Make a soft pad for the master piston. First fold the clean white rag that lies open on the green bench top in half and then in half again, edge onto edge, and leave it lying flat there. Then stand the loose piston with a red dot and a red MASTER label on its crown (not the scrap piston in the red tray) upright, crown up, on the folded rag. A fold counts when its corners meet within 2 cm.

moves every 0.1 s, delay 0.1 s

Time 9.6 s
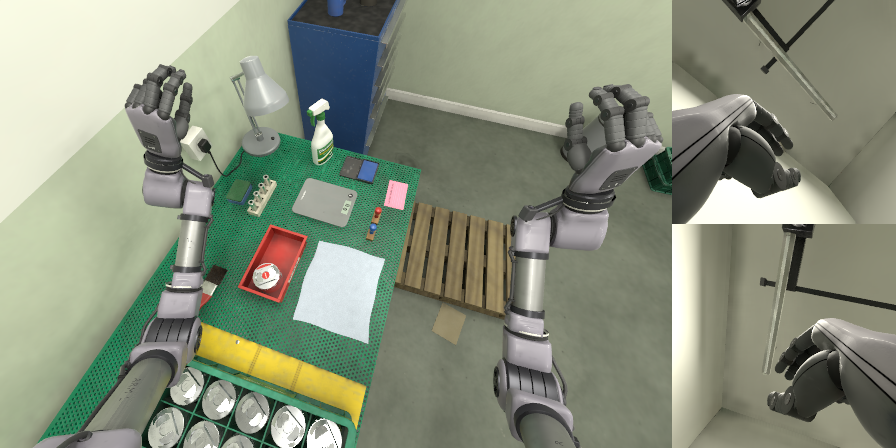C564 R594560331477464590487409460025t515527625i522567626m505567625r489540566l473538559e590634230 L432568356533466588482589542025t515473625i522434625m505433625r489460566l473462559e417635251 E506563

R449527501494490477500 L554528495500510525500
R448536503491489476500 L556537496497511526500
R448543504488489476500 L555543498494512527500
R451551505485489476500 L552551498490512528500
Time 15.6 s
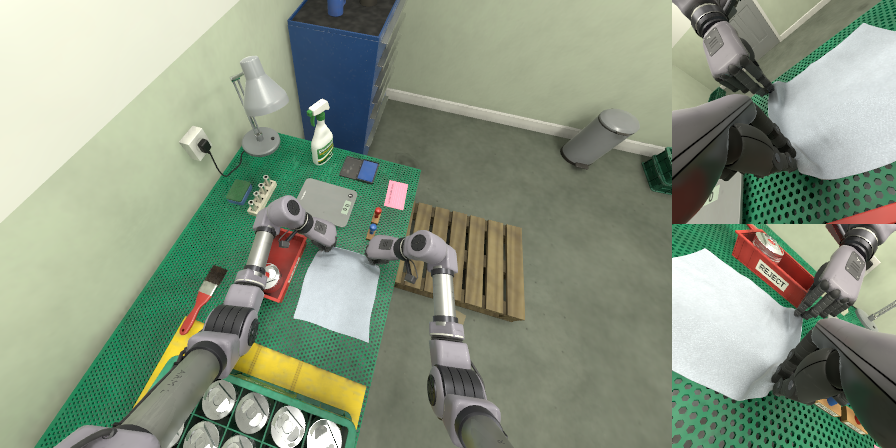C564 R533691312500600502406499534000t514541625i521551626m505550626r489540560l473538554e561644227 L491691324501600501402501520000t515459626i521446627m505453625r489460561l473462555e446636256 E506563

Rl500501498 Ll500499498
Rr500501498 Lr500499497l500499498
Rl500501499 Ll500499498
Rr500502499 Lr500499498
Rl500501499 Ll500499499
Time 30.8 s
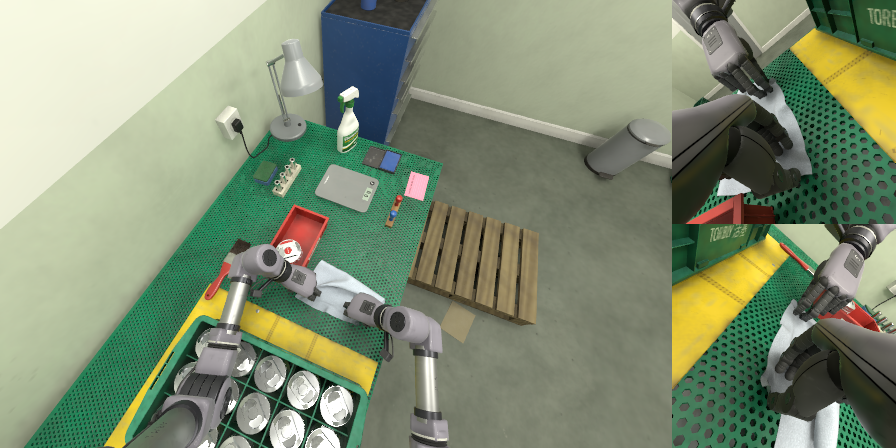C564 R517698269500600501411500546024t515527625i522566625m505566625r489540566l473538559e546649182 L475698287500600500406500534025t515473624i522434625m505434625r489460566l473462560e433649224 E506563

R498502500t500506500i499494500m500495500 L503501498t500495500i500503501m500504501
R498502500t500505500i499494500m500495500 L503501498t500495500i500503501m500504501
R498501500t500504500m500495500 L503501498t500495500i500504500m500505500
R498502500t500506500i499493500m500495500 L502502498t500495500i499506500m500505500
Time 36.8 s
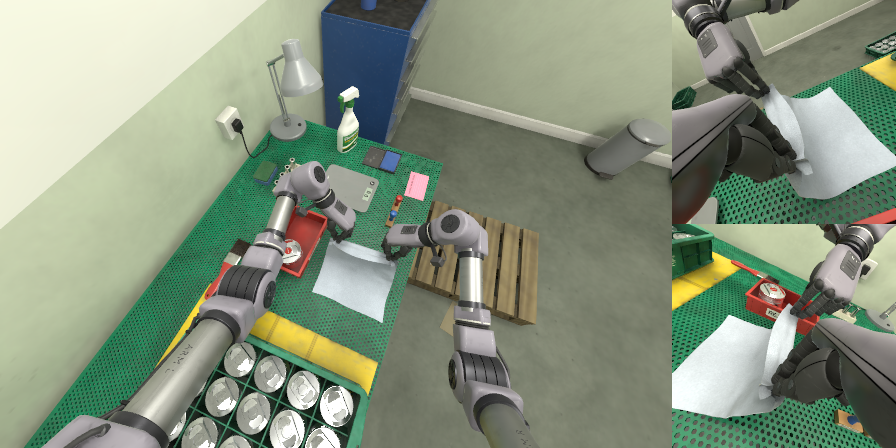C564 R542672309490597478411501546000t514541625i521550625m505551626r488543556l472540551e571640234 L502672324490597478406498533000t514461625i521450626m505453625r488457556l472460551e457620273 E506563

hold
hold
hold
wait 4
Lt507458477
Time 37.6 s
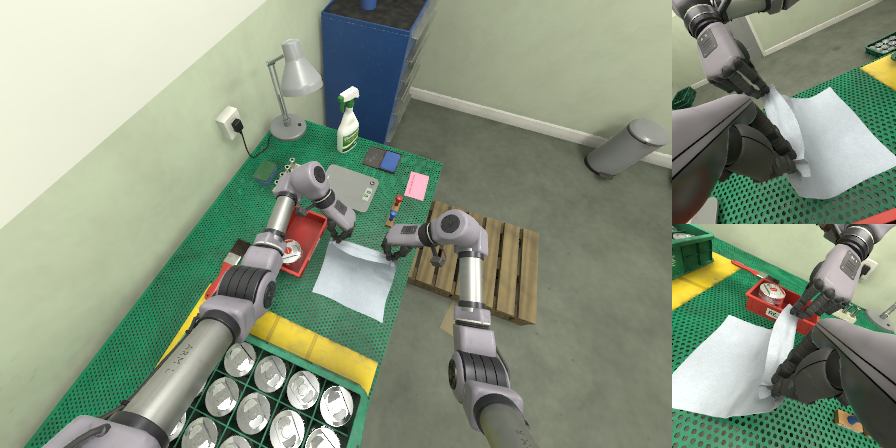C564 R542672309490597478411501546000t514541625i521550625m505551626r488543556l472540551e571640234 L502672324491597478406498533000t513460625i521450625m505453625r488457556l472460551e457620273 E506563

hold
hold
hold
hold
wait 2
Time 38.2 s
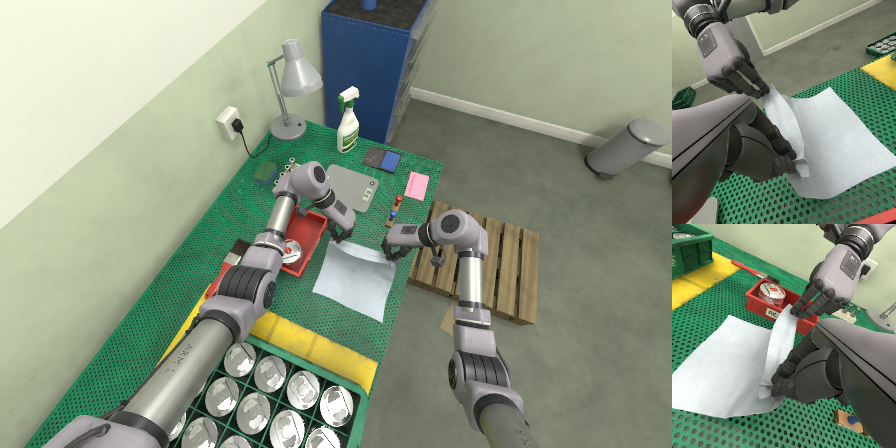C564 R542672309490597478411501546000t514541625i521550625m505551626r488543556l472540551e571640234 L502672324490597478406498533000t513460625i521450625m505453625r488457556l472460551e457620273 E506563

hold
hold
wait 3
R498503492 L497502494501500499500
R496506485502500499500 L495505487502500499500
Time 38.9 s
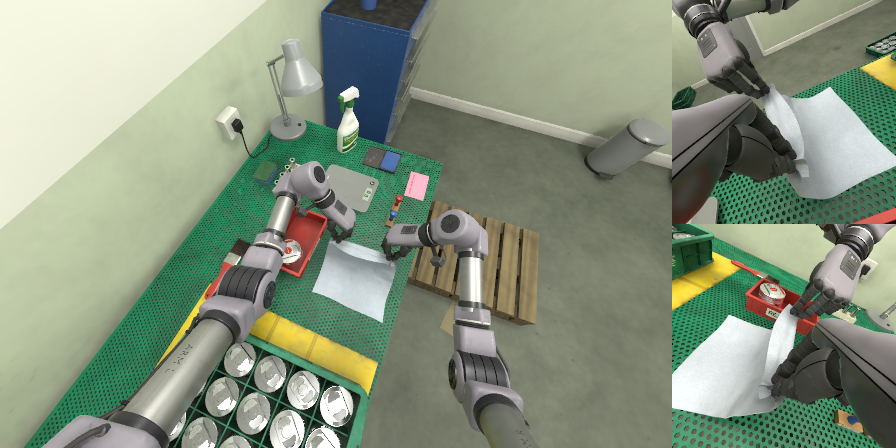C564 R542672309490597478411501546000t514541625i521550625m505551626r488543556l472540551e571640234 L502672324490597478406498533000t513460625i521450625m505453625r488457556l472460551e457620273 E506563

R493509476503500499500 L492509478503500499500
R492511471504500499500 L491510474504500498500
R491513467505500498500 L489512472504500497500
R490515465506500498500 L488515470505500497500
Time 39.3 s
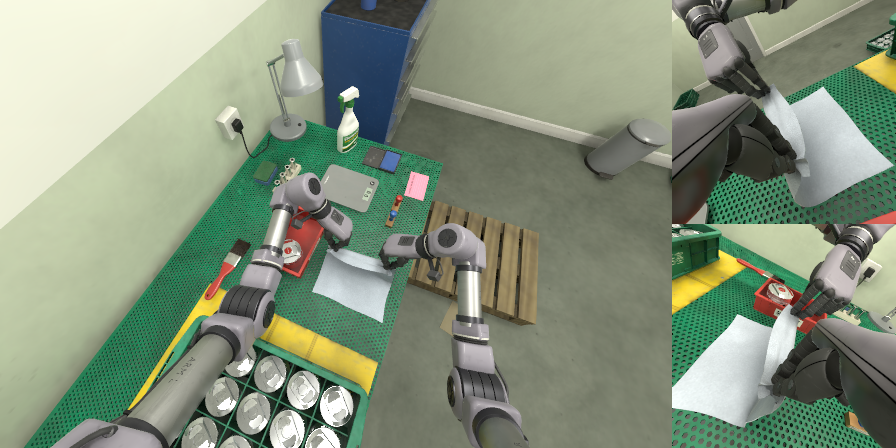C564 R540675301491598482411500546000t514541625i521550625m505551626r488543556l472540551e570644225 L500675317493598482406499533000t513460625i521450625m505453625r488457556l472460551e455630263 E506563

R490518466506500499500 L489518470505500497500
R491520467506500499500 L490520472505500496500
R492523469506500498500 L491523474505500496500
R492525470507500498500 L490525475506500496500
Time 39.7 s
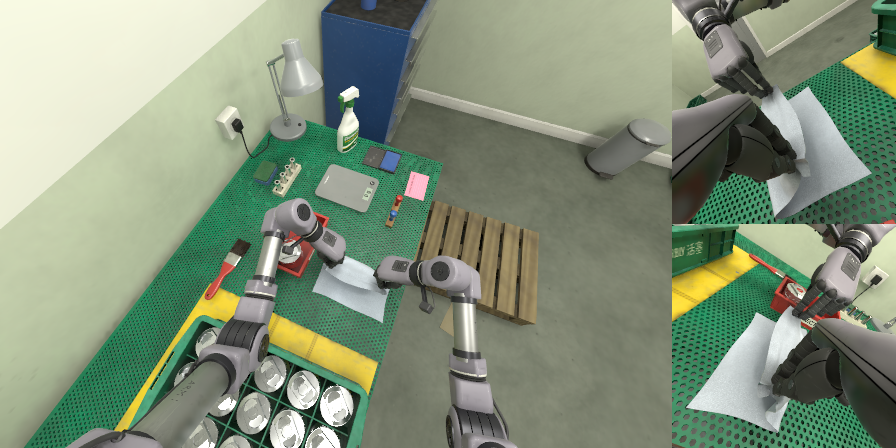C564 R536682288493599491411498546000t514541625i521550626m505551626r488543556l472540551e568648207 L496682305498599489406502533000t513460625i521450625m505453625r488457556l472460551e451641247 E506563

R493527470507500499500 L490527475506500496500
R493526472507500499500 L491525476505500496500
R495522479 L493522482
R496517486 L495516489
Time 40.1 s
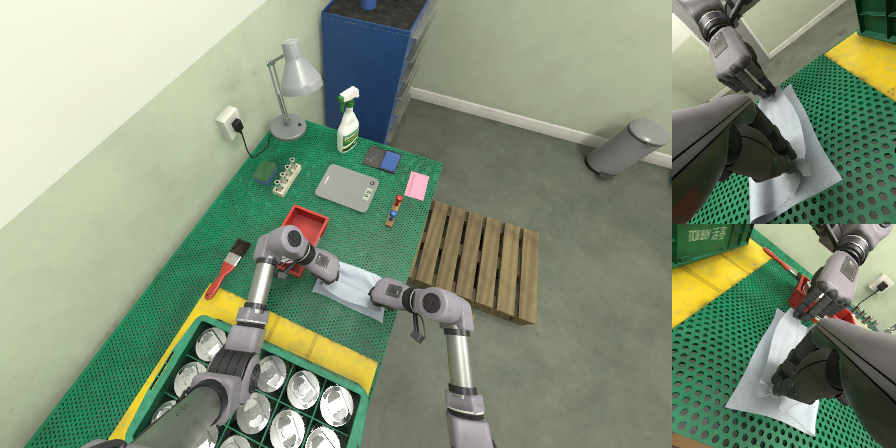C564 R533692277495600500411495546000t514541625i521550626m505551626r488543556l472540551e565649191 L493692295504600496406505533000t513460625i521450625m505453625r488457556l472460551e446647233 E506563

R498511494 L497511496501500500500
R499507496 L497507498
R500505497 L498505499
R500504498 L498504500
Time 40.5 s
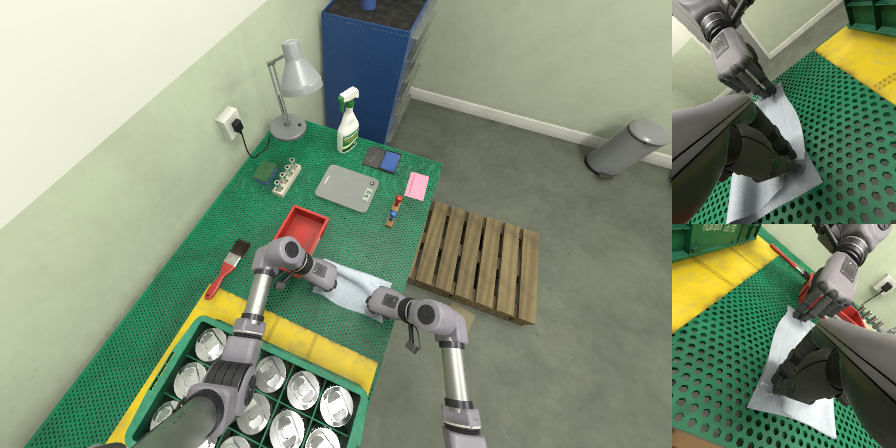C564 R531697274495600502411495546000t514541625i521550626m505551626r488543556l472540551e563649186 L492697291505600498406506533000t513460625i521450625m505453625r488457556l472460551e445648229 E506563

hold
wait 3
R501501498t507540478i498479490m500481488 Lt507459478i498521490m500517489
R502501497t505527487i499489495m500490493r500499503l500499502 L497502501t505472486i499512494m500507493r500501502l500501502
R504501497t502503497i501505500m500506498r500497506l501497505 L496502501t503496496i501495499m500491499r500503506l500501504
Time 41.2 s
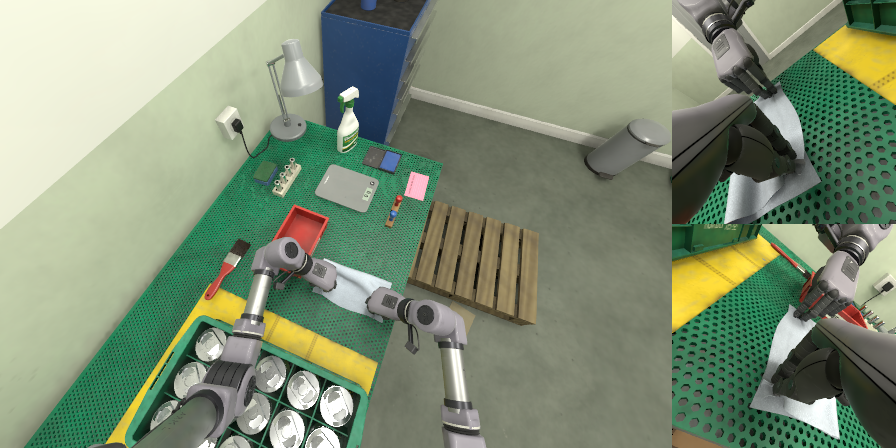C564 R531698273495600502411495546000t514541625i521550626m505551626r488543556l472540551e563649186 L492697291506600498406506534000t513460625i521450625m505453625r488457556l472460551e445648229 E506563

R504501497t501487499i501516499m500515499r500498506l500499505 L495502502t502512499i501484499m500483500r500502506l501502507
R504500496t501483500i502516499m500515500r500499506l500499505 L495501502t501516500i501488499m500482501r500501506l500501506
R504500497t501481501i501514499m500513501r500500505l500500505 L496500502t500517501i501486499m500485501r500500505
R504500497t500486500i501506500m500504501 L496500501t500507501i501494501m500494501l500501503
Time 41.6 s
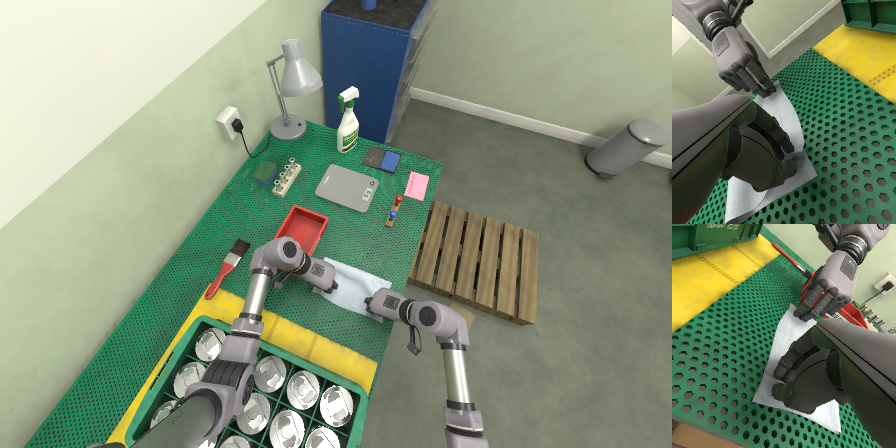C564 R533698273495600502411495546013t515535624i522562625m505563625r489540562l473538556e564649185 L490698292505600498406506533014t515467624i522438625m505438625r489460562l473462557e444648230 E506563

R503501498i500500501r500500502 L497500501t500501500i500498500m500499500
R502501498t500494500i500498500 L497500501m500502500l500501501
R502499499t500502500i500498500 Lt500499500
R501497500i500498499m500498499 L499497501i500501500
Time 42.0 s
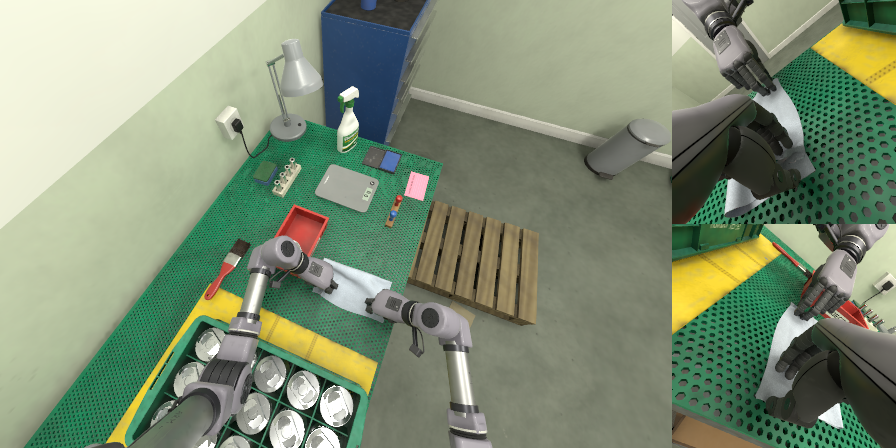C564 R534698272495600502411495546031t515521624i522568626m505567626r489540566l473538560e566648185 L489698292505600498406506533027t515474624i522432625m505432625r489460566l473463560e443648230 E506563

R501493500t501515497i499493498m500493497r500500498l500500498 L500493500t500496499
R500487500t502524493i499488497m500488495r500500497 L499487501t501491498i500503500m500503499r500500498l500500498
R501481499t500498501i500502501m500502501r500500501l500499500 L499482501t500501500i500500501m500500501r500500501l500499500
R502477499t499492503i500505502m500504503r500500502l500500501 L498477501t500503501r500500501
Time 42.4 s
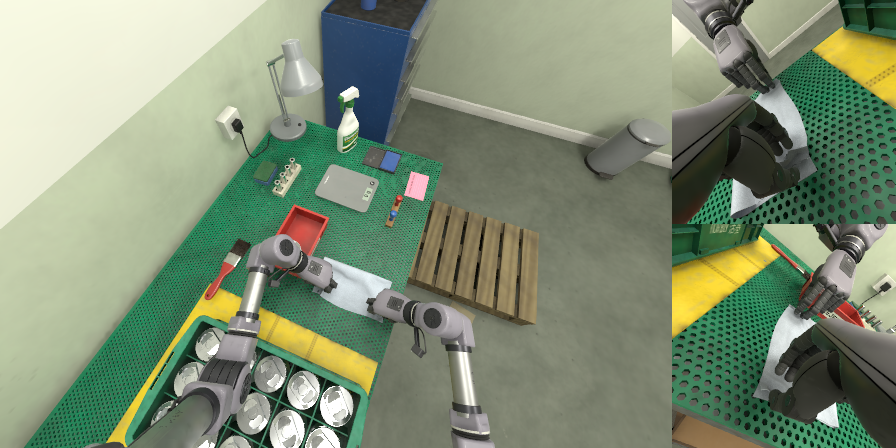C564 R534695272495600502411495546011t516534621i522561623m505561623r489540564l473538558e567648184 L488695293505600498406505533022t515470623i522434625m505434625r489460565l473463559e442648230 E506563

R503476499t499488504i501508502m500508503 L498476501i500499500m500498500l500500501
R502480499l500500501 L497480501
R502486499 L498485501
R501493499 L499493500
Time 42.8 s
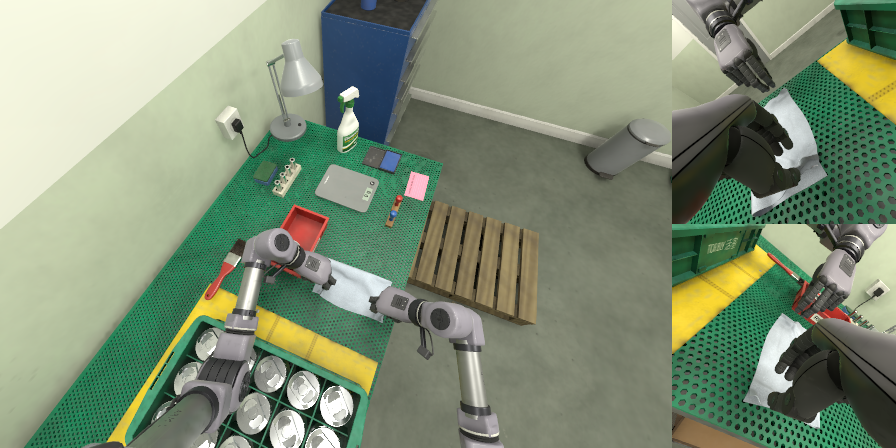C564 R535686271495600502411495546024t515527624i522566625m505566625r489540566l473538559e570648185 L487686293505600498406505533025t515473624i522434625m505433625r489460566l473462560e441647231 E506563

hold
L500500500
hold
hold
hold
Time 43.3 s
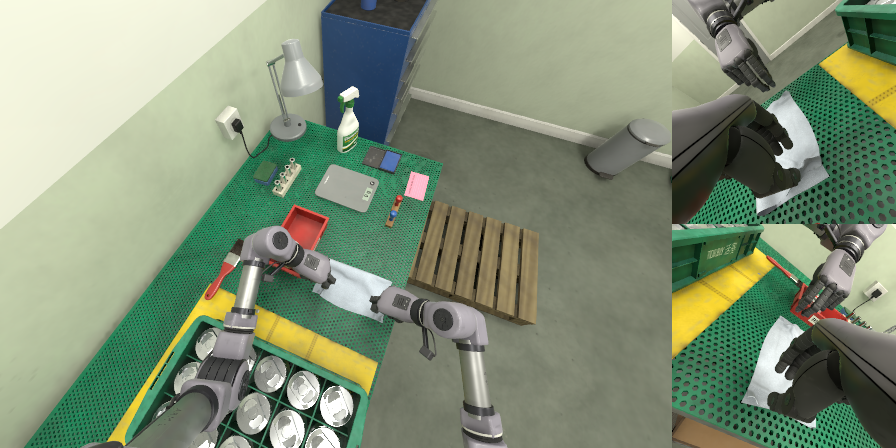C564 R536684271495600502411495546025t515527624i522567625m505567625r489540566l473537560e571647185 L487684293505600498406505533025t515473624i522434625m505433625r489460566l473462560e441647232 E506563

R498505500t500503500i500497500m500497500 L500506499502500505500t500496500i500503500m500502500
R495511499t500505500i500495500m500495500 L501512497504500509500t500495500i500504500m500504500
R491517499 L502516495505500512500t500495500i500504500
R490519500t500504500i500495500m500495500 L501518495505500512500t500495500i500504500m500504500
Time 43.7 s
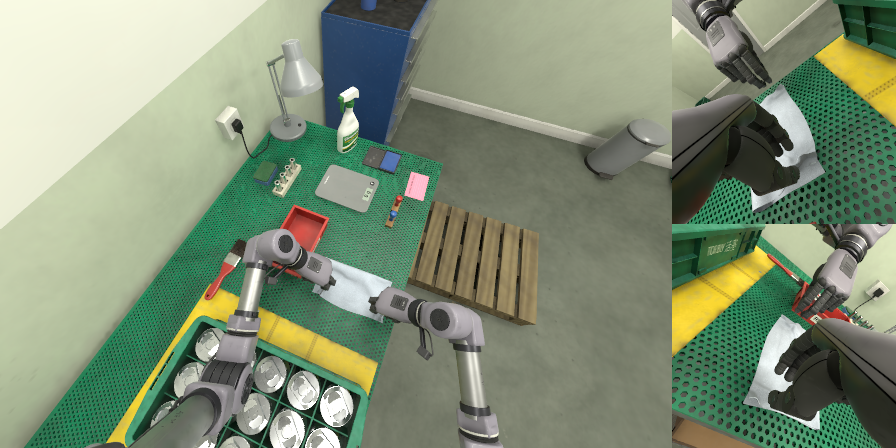C564 R534687271495600502411495546018t515530624i522563625m505563625r489540566l473537560e570648184 L487687293497600501406497533019t515469624i522436625m505435625r489460566l473462560e443648230 E506563

R493520501t500503500i500495500m500495500 L500518497504500508500t500496500i500504500m500504500
R498518501t500503500i500495500m500495500 L499518499t500496500i500504500m500504500
R500516500t500504500i500495500m500495500 L500516500t500496500i500505500m500504500
R500512500i500495500m500495500 L500512500t500496500i500505500m500504500
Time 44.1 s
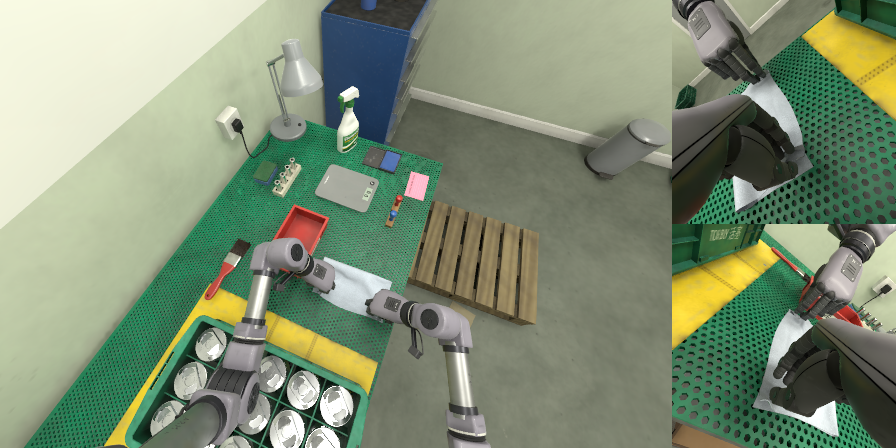C564 R532695271495600502411495546009t515534624i521558625m505558625r489540566l473537560e565648184 L486695292487599505407486533009t515464624i522441625m505440625r489460566l473462560e447648226 E506563

R500508500t500504500i499495500m500495500 L500508500t500496500i500505500m500504500
R500504500t500504500i499494500m500495500 L500505500t500496500i500505500m500504500
R500502500t500504500i499494499m500495500 Lt500496500i500505500m500504501
Rt500504500i499494499m500495500 Lt500495500i500505500m500504501
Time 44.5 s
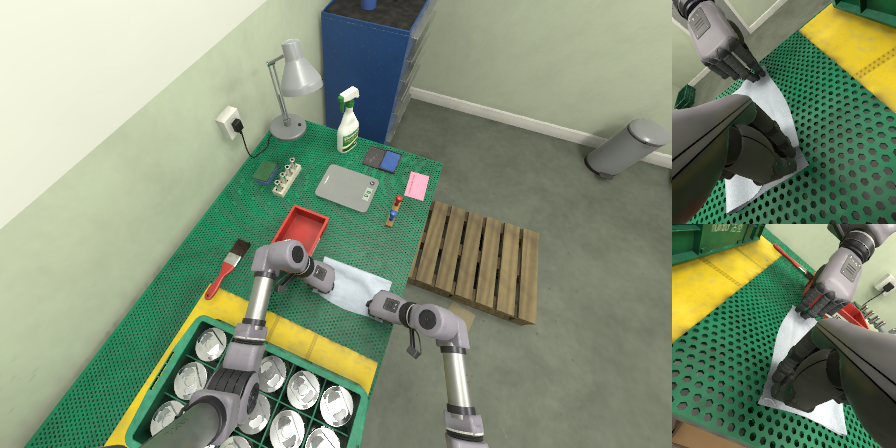C564 R532698271495600502411495546000t515538624i521552626m505552626r489540566l473537560e564648184 L487698292487599506407486533000t515460625i521447626m505445625r489460566l473462560e447648226 E506563

Rt500505500m500495500 L499501501t500494500i499506499m500505500
Rt500506500 L497501503m500506500
Rt500507499 L496500505t500495499i500504499m500502499
Rt500508499m500499499 L495500506t502485495i499509497m500506497r500500499l500500499
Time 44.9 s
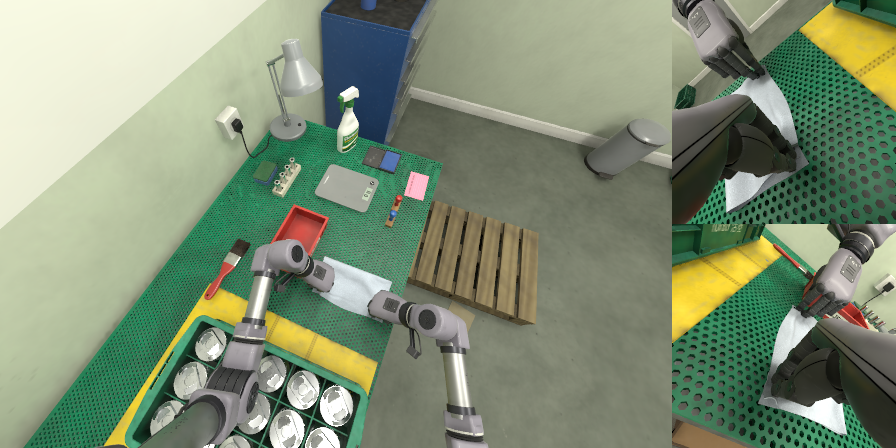C564 R532698271495600502411495546000t515540626i521550626m505547626r489540566l473537560e564648184 L486698292487599506407486533000t515459626i521449626m505450626r489460566l473462560e447648226 E506563

Rt501517494i499491497m500493496r500500499l500500499 L495500507t504472488i499516494m500512493r500500497l500500497
Rt504531485i499483493m500486491r500500497l500500497 L495500506t506460478i498523489m500518489
R500501500t506541476i498477489m500481487 L496500504t507459476i498524488m500518488r500500497
R500499500r500500497 L497500503m500517489r500500497l500500498
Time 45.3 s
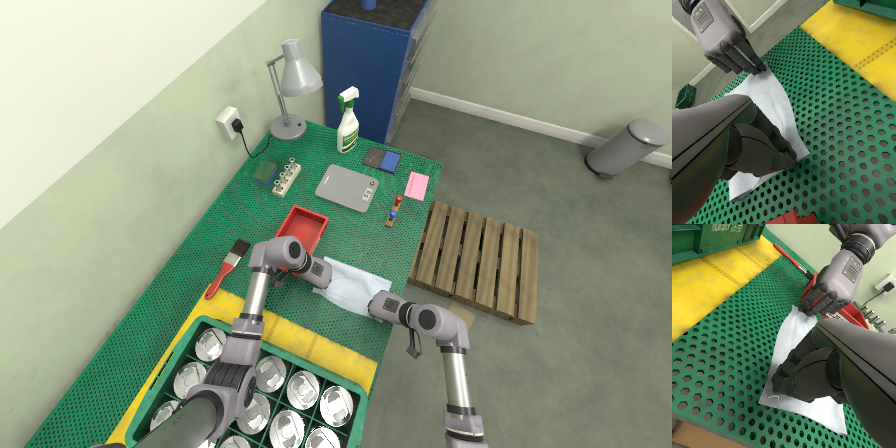C564 R532698271495600502411495546000t515544625i521550626m505545625r489540564l473537558e564648184 L484698295487599506407486533000t514456625i521450625m505453624r489460564l473462557e445648229 E506563

R505498497r500500497l500500498 Lt507461477r500500497l500500498
R510499495l500500498 Lr500500497l500500498
R515500492r500500497l500500498 Lr500500497l500500498
R516500491r500501497l500500498 Ll500499498
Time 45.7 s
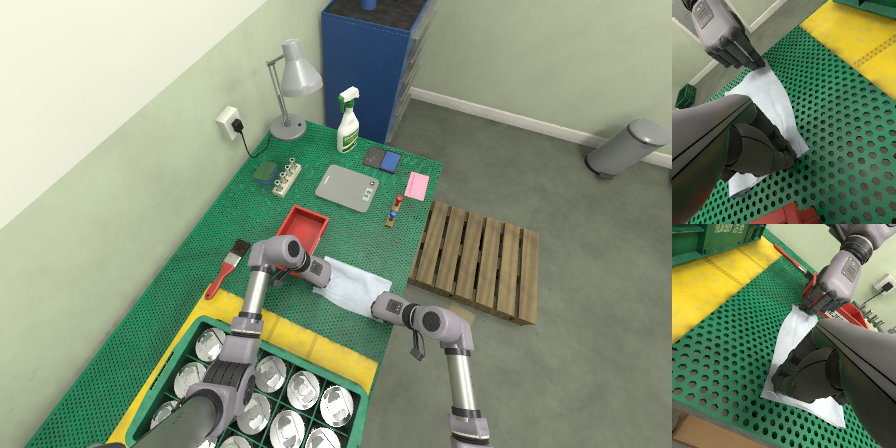C564 R535698270495600502411495546000t514545624i521550626m505545624r489540561l473537555e566648183 L484698295487599506407486533000t514455624i521450626m505453624r489460560l473462555e445648230 E506563

R514498493l500501498 L500497500r500499497l500499498
R511494495r500501497l500501498 L500493500l500499498
R509486497l500501498 L501485500l500499498
R507478499r500501498l500501498 L502477499500500499500r500499499
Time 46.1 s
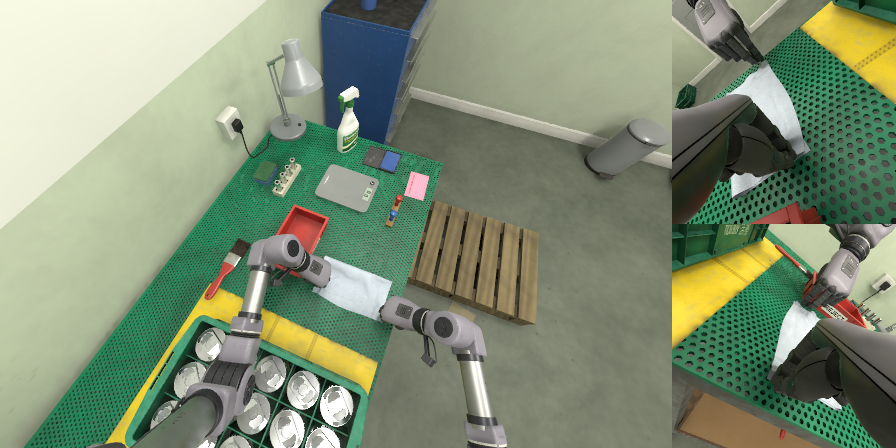C564 R540696267495600502411495546000t514545624i521550626m505545624r488541557l473538553e573646180 L484696295487599506407486533000t514455624i521450626m505453624r488459557l473461552e444648230 E506563

R506471500r500501499 L502470499498500495500r500499499l500499499
R504467499t501499500i500499500m500506501r500501500l500501499 L500467500495500491500r500499499l500499499
R502471499i500501500r500499504l500500503 L499472501495500491500t501502500i500499500m500496502r500500502l500500502
R501479500500500500500r500498506l500499505 L500480500497500494500t501503500i500498500m500495502r500501505l500501504
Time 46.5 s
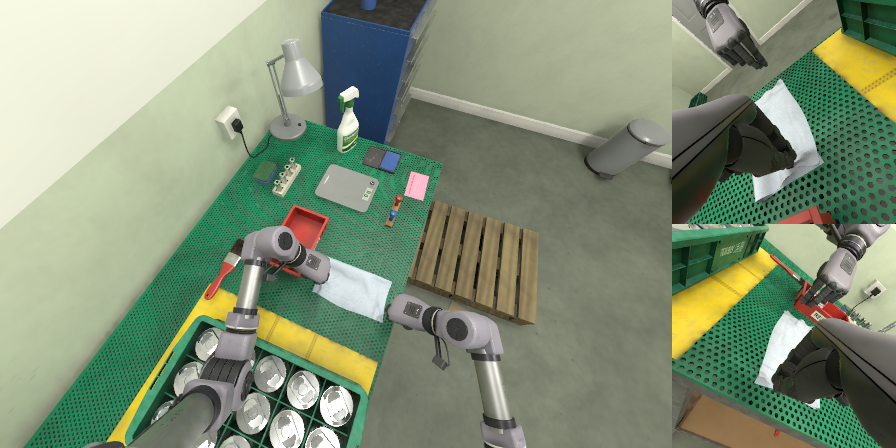C564 R543684266495600502411495546000t515543625i521552626m505547625r488542556l472539551e580644180 L485683295496600502406495533000t514455624i521450626m505453624r488458556l472460551e443647231 E506563

R501488500t500507497i500495498m500499499 L500489499t501503499r500502507l501502506
Rt501512495i499492497m500496498r500501498l500501498 L500496500499500499500t500499498m500498500r500502506l500501505
Rt500508497i500494498m500498499r500500497l500500498 Lt500496498i500502499m500501499r500501503
Rt500502499i500497499m500501500r500501497l500501498 Lt501495498i500503499r500499500l500499500
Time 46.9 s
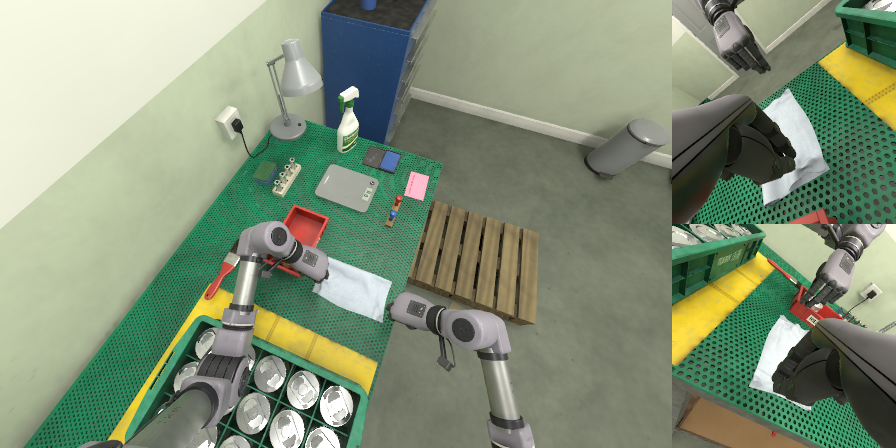C564 R543679266495600502411495546000t515544624i521553626m505549625r488541560l473539554e583643181 L485679295500600500406500533000t514458624i521447626m505449626r489460563l473462557e441647233 E506563

Lt501495499r500499498l500500498
Ri500497499r500500502l500500501
Rt500503499 Lm500502499
Lr500500499l500500499
Rl500500501 B500497503
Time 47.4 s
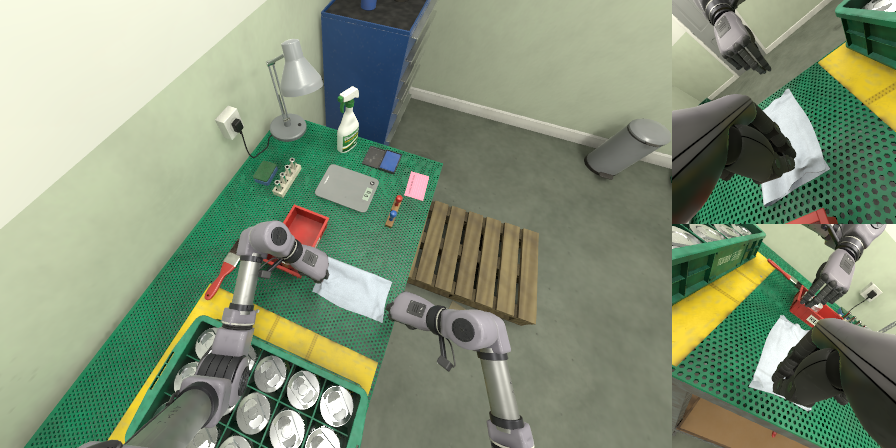C564 R543679266495600502411495546000t515543624i521553626m505550625r488541560l473539554e583643181 L485679295500600500406500533000t514457624i521448626m505449625r489459562l473462556e441647233 E506563

B500492510
B500484521
B499476531
B499468540
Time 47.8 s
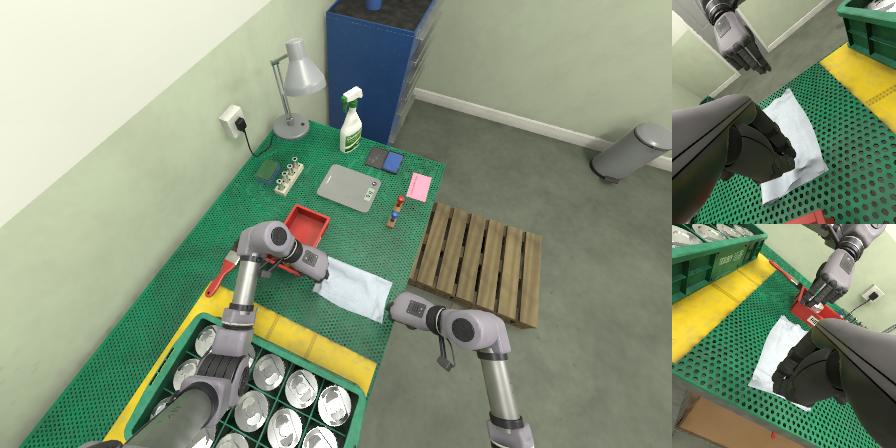C564 R543679266495600502411495546000t515543624i521553626m505550625r488541560l473539555e583643181 L484679295500600500406500533000t514457624i521448626m505449625r488459561l473462555e441647233 E506563

R501500499 B499461549
B500455557
Lm500503499 B500449565
Ri500498499 B500444571
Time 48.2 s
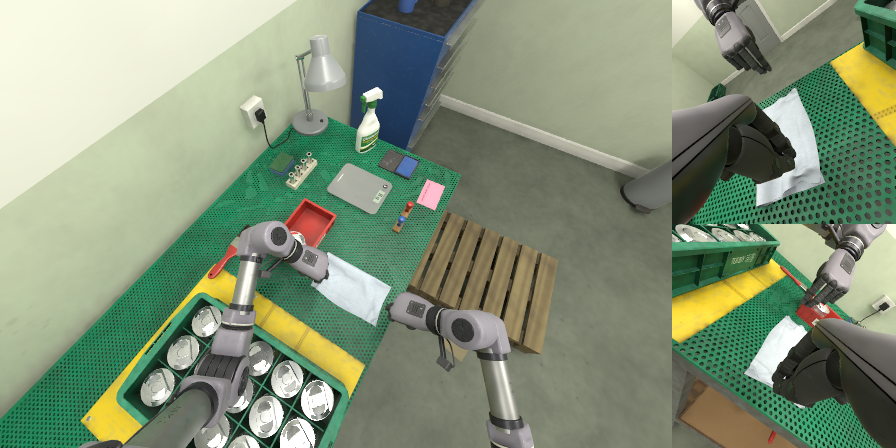C564 R543679266495600502411495546000t515543624i521553626m505550625r488541560l473539555e583643181 L485679295500600500406500533000t514457624i521448626m505449625r488459561l473462555e441647233 E506563

B500441575
B501438579
B501435583
B501434584
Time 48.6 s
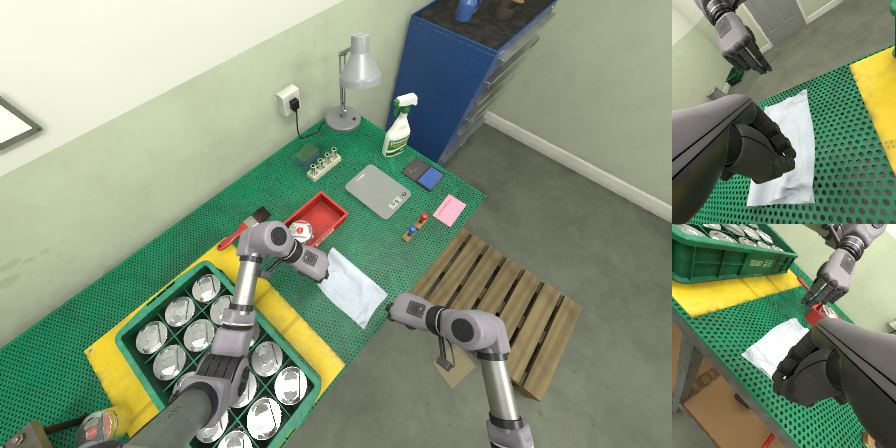C564 R543679266495600502411495546000t515543624i521553626m505550625r488541560l473539555e583643181 L484679295500600500406500533000t514458624i521448626m505450625r488459561l473462555e441647233 E506563

B501435583
B501436581
Rt500502498 B501438579
B501438579
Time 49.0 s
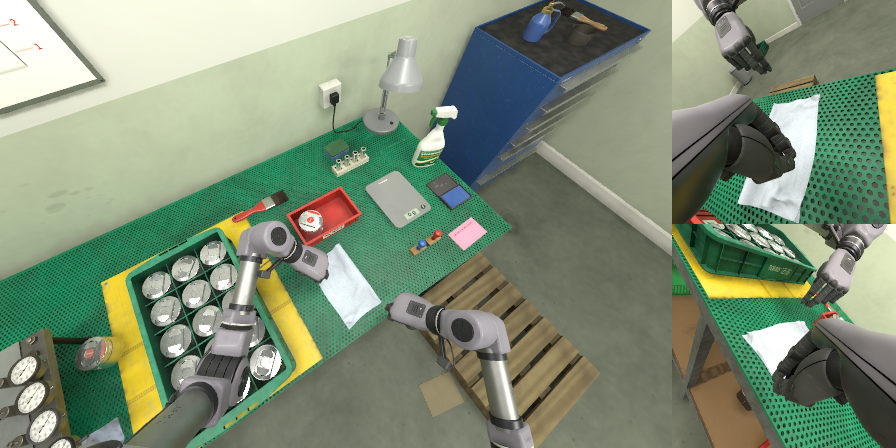C564 R543679266496600502411495546000t515543624i521553626m505550625r488541560l473539555e583643181 L485679295500600500406500533000t514458624i521448626m505450625r488459561l473462555e441647233 E506563

B501442574
B500448566
B500454559
B500459553
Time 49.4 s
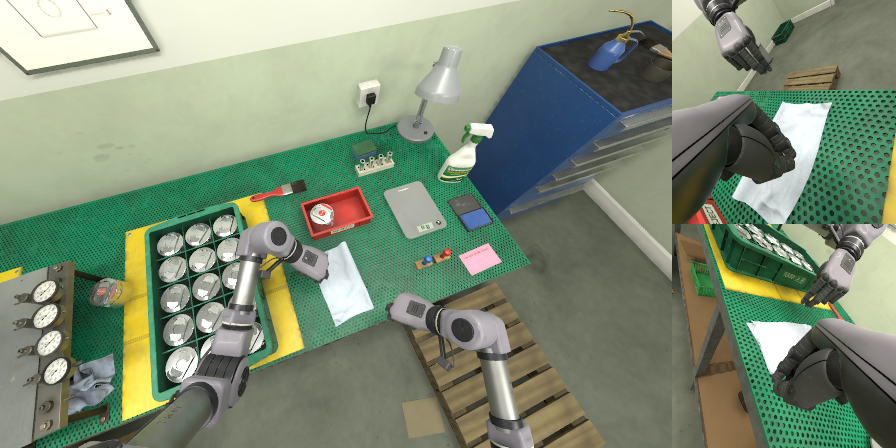C564 R543679266496600502411495546000t515543623i521553626m505549624r488541560l473539555e582643181 L485679295500600500406500533000t514458624i521448626m505450625r488459561l473462555e441647233 E506563

B499465545
B499472535
B499480525
B500489515
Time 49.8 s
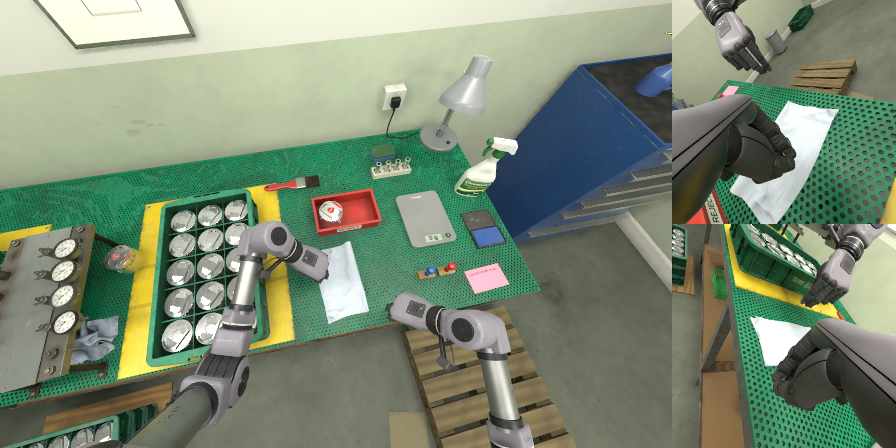C564 R543679266495600502411495546000t515543623i521553626m505549624r488541560l473539555e583643181 L485679295500600500406500533000t514458624i521448626m505450625r488459561l473462555e441647233 E506563

hold
hold
hold
hold
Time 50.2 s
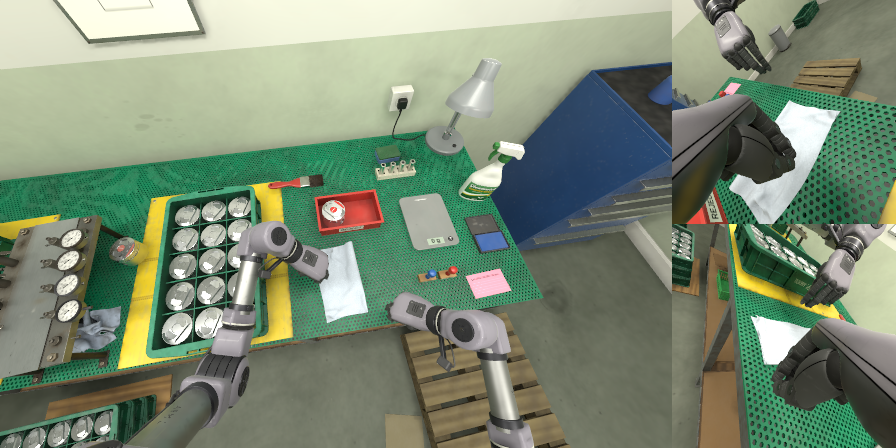C564 R543679266495600502411495546000t515543623i521553626m505549624r488541560l473539555e583643181 L485679295500600500406500533000t514458624i521448626m505450625r488459561l473462555e441647233 E506563

hold
Ri500497499
hold
hold
R497498509500498500500t499503500i500498500 L500498504500499500500t501497498i500502499m500501499
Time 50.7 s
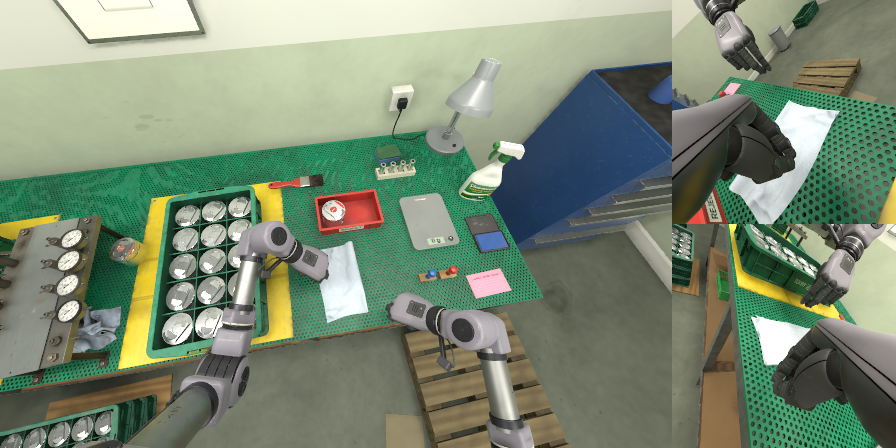C564 R543679266495600502411495546000t515543623i521553626m505549624r488541560l473539555e583643181 L485679295500600500406500533000t514458624i521448626m505450625r488459561l473462555e441647233 E506563

R493495519500496500500t499497500i500503500m500505501r500499502l500499501 L499495508500497500500t500503500i500496501m500496500r500500501l500500501
R488492531500494499500t499489501i501510501m500512502r500499504l500499503 L498492514500495500500t500512500i501486502m500488500r500501504l500501503
R485490538500493499500t499485500i501513500m500515501r500499505l500499504 L498490517500494500500t500516500i501486501m500486500r500501505l500501504
R483488544500491499500t500488501i501511500r500500504 L498488519500493500500t500514500i501488499m500487500
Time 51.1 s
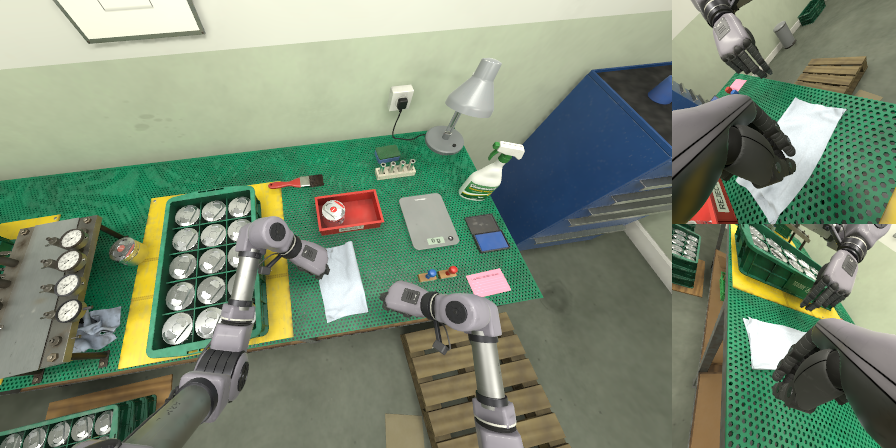C564 R539677275496600502408495540005t514537624i521558626m505557626r489540563l473538557e578646189 L484677299500600500404500529007t514464624i522440627m505443625r489460563l473462557e441646236 E506563

R483486547500490499500l500500502 L498487520500493500500l500500502
R482486549500490498500i500501499 L498487521500493500500
R482487549500490498500t501500500 L498487521500493500500t501500501i500500499
R482487549500490499500 L498487520501492500500i500501500
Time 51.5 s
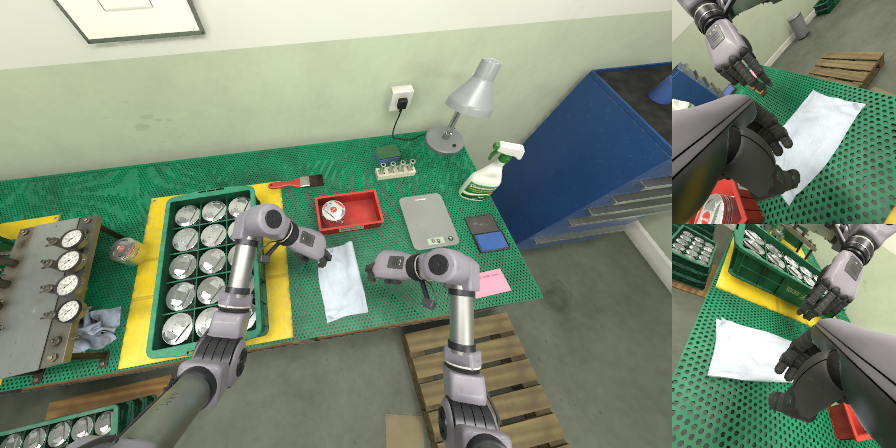C564 R532672295497600501404497527022t514528624i522565626m505565625r489540566l473538559e565648213 L484672307500600499402500519027t514474624i522432626m505433625r489460566l473463559e439644242 E506563

R482487547500490499500 L498487520501492500500
R482486547500490499500t500501500i500499500m500499500 L499488520500492500500
R482487547500491499500 L498488520500493500500
R484488543500491499500 L498489518500494499500
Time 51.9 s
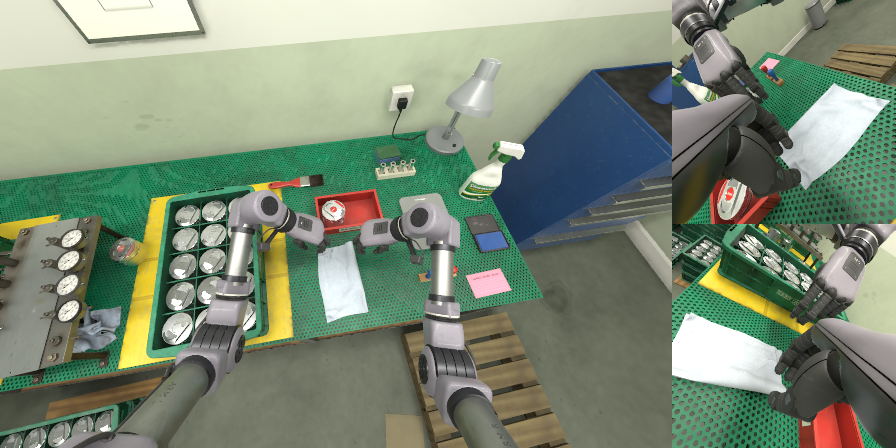C564 R524667315499600500401499512021t515529624i522565625m505565625r489540566l473538559e557640237 L483667316499600500400499507026t515474625i522433626m505433625r489460566l473462559e438641248 E506563

R487490535501493499500 L499490515500495499500
R491493525501495499500 L499493510500496500500
R494496516501497499500 L500496506500497500500
R497498508 L500498503
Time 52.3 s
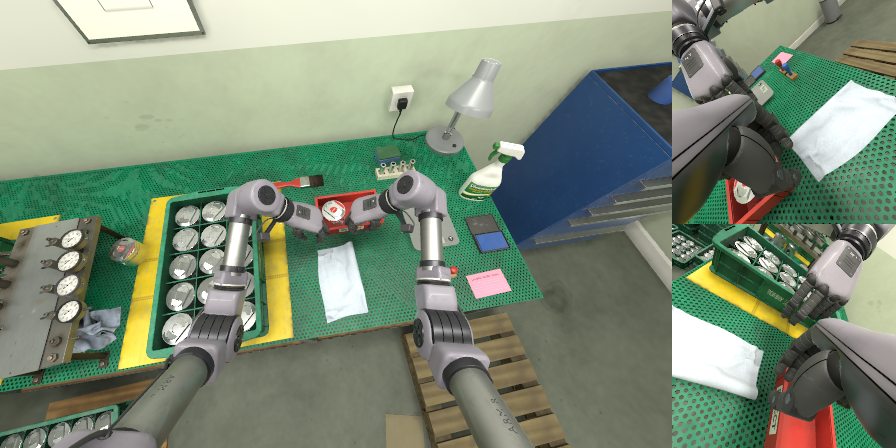C564 R519663328500600500400500502020t515529624i522564625m505564625r489540566l473538559e553629254 L482663321500600500400500501026t515474625i522433626m505433625r489460566l473462559e438638253 E506563

R499499503
R500500500500500500500
hold
R500501500
R500505500e500505500 L500504500e500505500
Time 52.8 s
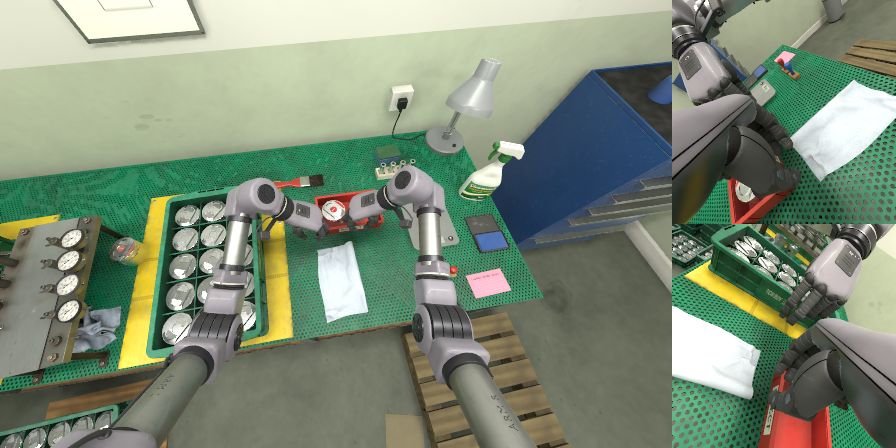C564 R519662330500600500400500502020t515529624i522564625m505564625r489540566l473538559e552627256 L482663322500600500400500500026t515474625i522433626m505433625r489460566l473462559e438638254 E506563

R501512500e500512500 L500512500e500513500
R501520499e501520500 L500521500e500520499
R500526499e500522499 L500526500e500523498
R500527500e500523499 L500527500e500523498
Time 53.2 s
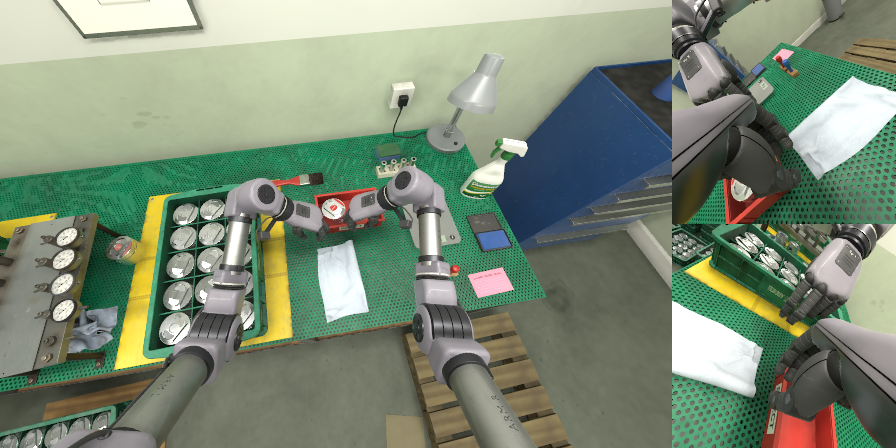C564 R519663330500600500400500502020t515529624i522564625m505564625r489540566l473538559e553627256 L482663322500600500400500500026t515474625i522433626m505433625r489460566l473462559e438638253 E506563

R500524500e500521500 L500524500e500522499
R500521501e500521500 L500521500e500522499
R500521500e500522500 L500521500e500522500
R500519500e500521500 L500519500e500522500
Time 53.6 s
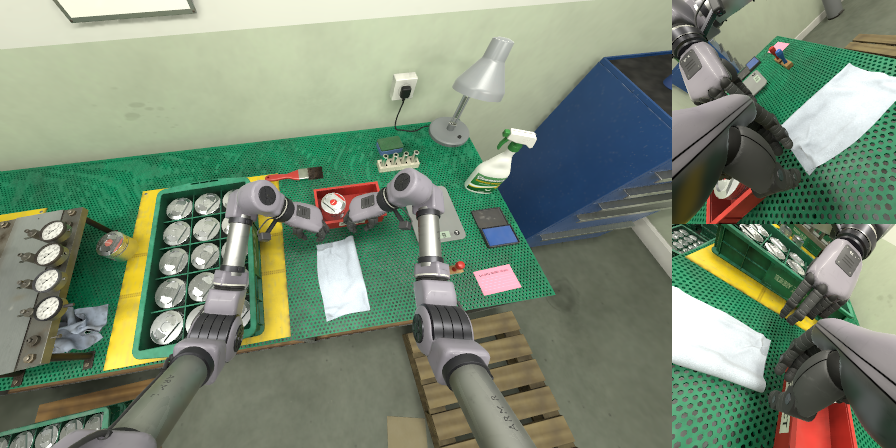C564 R519664330500600500400500502020t515529624i522564625m505564625r489540566l473538559e553627256 L482664322500600500400500500026t515474625i522433626m505433625r489460566l473462559e438638253 E506563

R500515500e500521501 L500515500e500521501
L500507500
hold
hold
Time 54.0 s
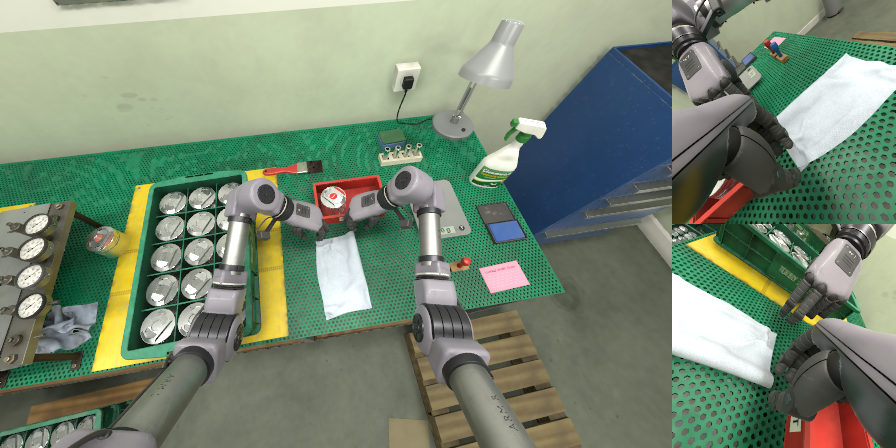C564 R519662330500600500400500502020t515529624i522564625m505564625r489540566l473538559e553627256 L482662322500600499400500500026t515474625i522433626m505433625r489460566l473462559e438638254 E506563

R500502500
hold
R499502499500499500500i500499500m500499500 L500501500
R497506498500494502500t500502500m500498500 L500503500501500500500
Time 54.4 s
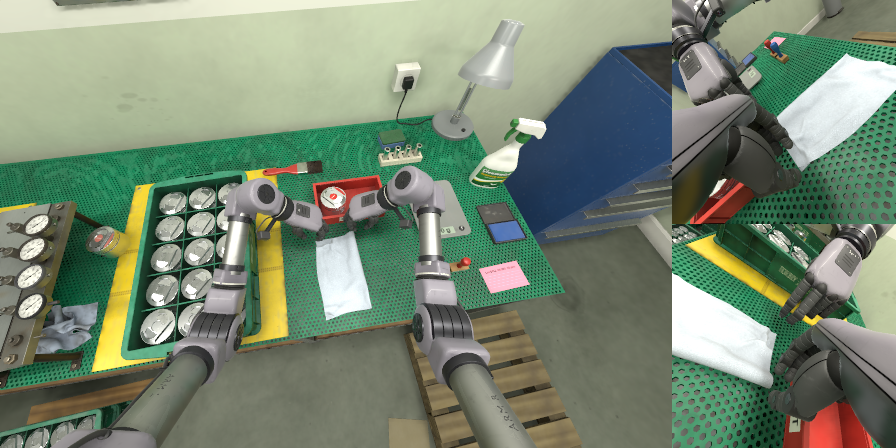C564 R519663330500600500400500502020t515529624i522564625m505564625r489540566l473538559e553627256 L482663322500600500400500500026t515474625i522433626m505433625r489460566l473462559e438638254 E506563

R494511497499490504500t501508498i500496499m500496498r500500498l500500499 L499506500501500499500
R491518496499492505500t500499500i500501500m500500499r500499500l500499500 L499508500501500498500
R490522496499496506500t500499500i500501500m500501500 L499510500500500498500
R492522496t500497501r500500501l500500501 L499510500500500498500
